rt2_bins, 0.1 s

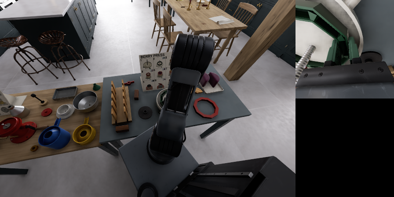R 248 -218 838, 5 -7 -100, -54 84 -9, 19. Base. Camera 0 127 1522, 48 -31 -82, -55 -84 0

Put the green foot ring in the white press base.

0 128 128 128 128 128 128 162 128 128 128
